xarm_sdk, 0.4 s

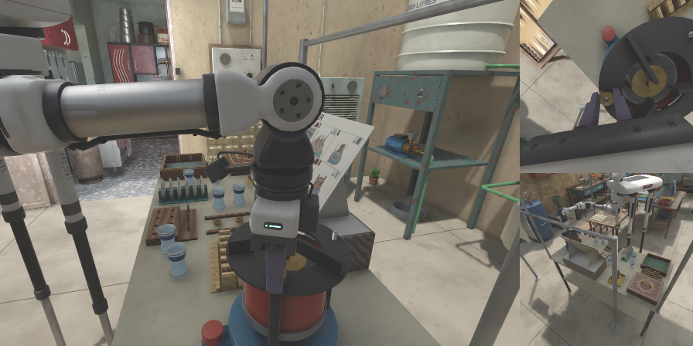R 840 -135 227, 0 0 -100, -7 100 0, 24. Base. Camera 885 -407 471, -24 91 -35, 97 26 2
arm.set_servo_cartesian([839.8, -135.2, 227.1, -179.8, 0.2, -175.8])
arm.set_gripper_position(185)
base.move(0.0, 0.0, 0.0)

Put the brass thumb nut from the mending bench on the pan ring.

arm.set_servo_cartesian([839.8, -135.1, 225.0, -180.2, 0.0, -231.2])
arm.set_gripper_position(3)
base.move(0.0, 0.1, 0.0)
